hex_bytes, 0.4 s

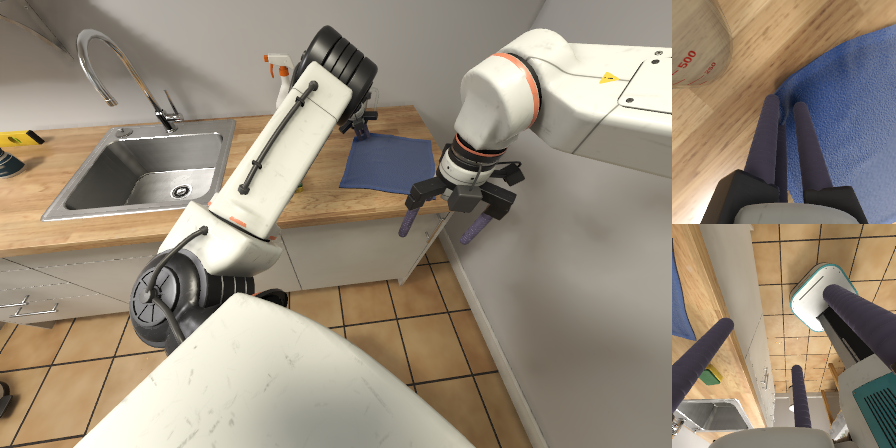R 190 362 256, 0 100 0, 79 0 -62, 116. L 112 546 815, 35 90 28, 89 -22 -40, 22. Camera 1475, 0 82 57, 100 0 0

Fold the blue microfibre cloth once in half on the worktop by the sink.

8008008008008008000007AE82F8057FE7FE7F9F16
